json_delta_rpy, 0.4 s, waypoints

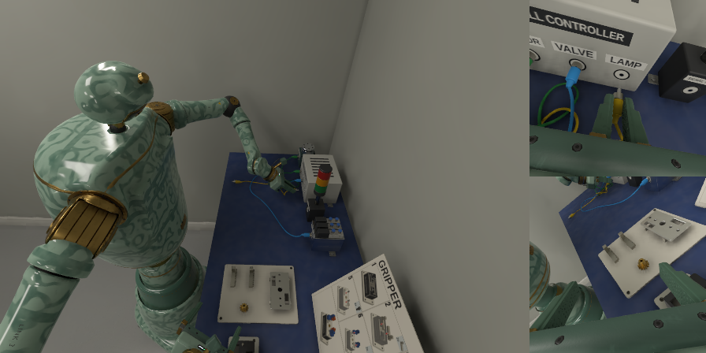R 319 -323 126, 24 83 -50, 88 -40 -24, 110. L 575 253 53, 79 -1 -62, -1 -100 0, 14. Base. Camera 418 -552 835, 2 75 -66, 100 0 3

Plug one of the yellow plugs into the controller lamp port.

{"left": {"position": {"x": 18.1, "y": -0.6, "z": -0.2}, "grip": 0.00}}
